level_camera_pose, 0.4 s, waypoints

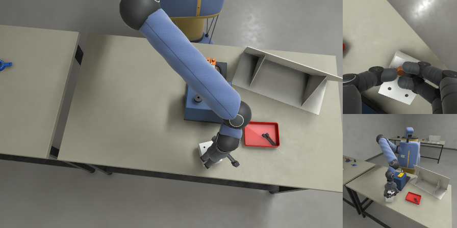R 174 1126 203, 0 100 -1, -82 -1 -58, 3, tips 0 -16 158, 15 13 160, -15 7 158. Base. Camera 1192, -1 95 32, 100 1 0
R544782301500600499418499442003t500500500i500500500m500500500 B500500500

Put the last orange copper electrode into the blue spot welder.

R544781301500600499418499442012t500497500i500504500m500508501
